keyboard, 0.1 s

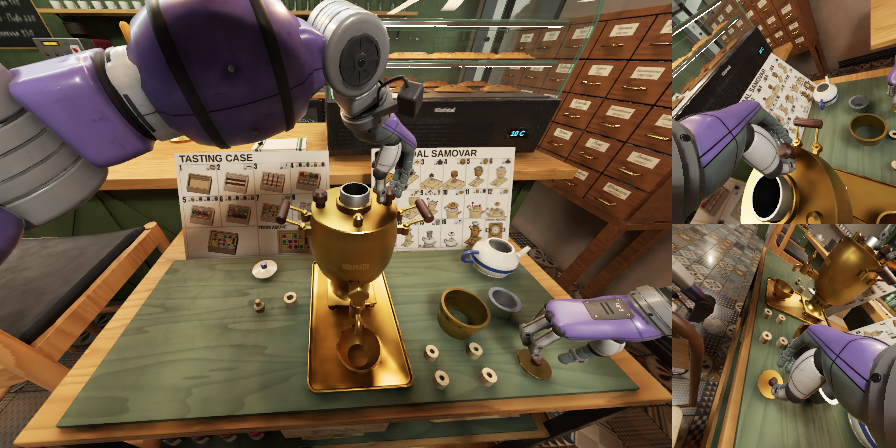R 370 410 173, 0 100 0, -94 0 33, 28, tips 15 26 124, 23 68 125, 6 68 126, -10 40 66. L 92 192 346, -1 100 -1, -71 -1 -71, 23, tips 15 -27 124, 24 -65 126, 6 -66 126, -11 -42 57. Base. Head -8 37. Camera 479, 0 60 80, 100 0 0

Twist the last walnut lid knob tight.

L> d1 r1 q12 z5 thumb 0 1 0 index 0 -1 0 middle 0 -1 0
